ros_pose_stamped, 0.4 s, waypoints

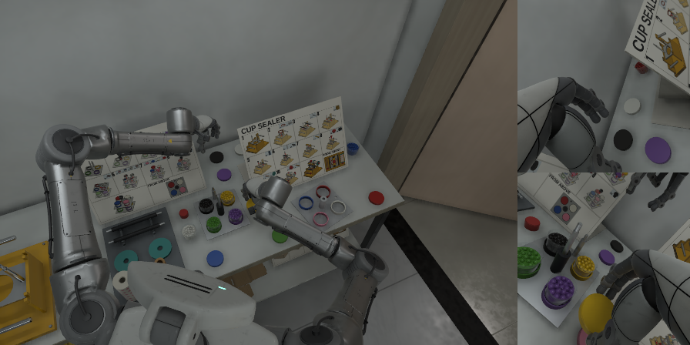R 611 -12 100, 0 1 -100, 75 66 1, 54, tips 12 11 134, 26 81 136, 7 83 135, -11 44 67. L 777 177 204, 0 0 -100, -97 25 0, 65, tips 12 -10 134, 25 -91 135, 7 -91 135, -11 -43 71. Base. Camera -43 -146 1203, 58 10 -81, 16 -99 -1
right_pose: {position: {x: 0.6106, y: -0.0121, z: 0.1002}, orientation: {x: -0.409, y: -0.912, z: -0.004, w: 0.001}}
right_gripper: {position: 0.0545}
right_thumb: {thumb_x: 0.0121, thumb_y: 0.0112, thumb_z: 0.1338}
right_index: {index_x: 0.0259, index_y: 0.0811, index_z: 0.1355}
right_middle: {middle_x: 0.0073, middle_y: 0.0826, middle_z: 0.1355}
right_ring: {ring_x: -0.0107, ring_y: 0.0444, ring_z: 0.0674}
left_pose: {position: {x: 0.7774, y: 0.1770, z: 0.2042}, orientation: {x: -0.612, y: 0.791, z: 0.000, w: 0.000}}
left_gripper: {position: 0.0650}
left_thumb: {thumb_x: 0.0119, thumb_y: -0.0101, thumb_z: 0.1340}
left_index: {index_x: 0.0253, index_y: -0.0912, index_z: 0.1353}
left_middle: {middle_x: 0.0073, middle_y: -0.0914, middle_z: 0.1354}
left_ring: {ring_x: -0.0107, ring_y: -0.0433, ring_z: 0.0709}
base: {forward: 0.0000, left: 0.0000, turn_left: 0.000}

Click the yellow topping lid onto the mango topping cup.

right_pose: {position: {x: 0.6644, y: 0.1000, z: 0.1149}, orientation: {x: -0.571, y: -0.821, z: -0.004, w: -0.005}}
right_gripper: {position: 0.0399}
right_thumb: {thumb_x: 0.0119, thumb_y: 0.0155, thumb_z: 0.1336}
right_index: {index_x: 0.0256, index_y: 0.0798, index_z: 0.1352}
right_middle: {middle_x: 0.0072, middle_y: 0.0806, middle_z: 0.1352}
right_ring: {ring_x: -0.0107, ring_y: 0.0445, ring_z: 0.0674}
left_pose: {position: {x: 0.7773, y: 0.1781, z: 0.2040}, orientation: {x: -0.612, y: 0.791, z: -0.001, w: 0.000}}
left_gripper: {position: 0.0654}
left_thumb: {thumb_x: 0.0121, thumb_y: -0.0103, thumb_z: 0.1340}
left_index: {index_x: 0.0253, index_y: -0.0913, index_z: 0.1353}
left_middle: {middle_x: 0.0072, middle_y: -0.0916, middle_z: 0.1354}
left_ring: {ring_x: -0.0107, ring_y: -0.0437, ring_z: 0.0702}
base: {forward: -0.0002, left: 0.0001, turn_left: 0.000}
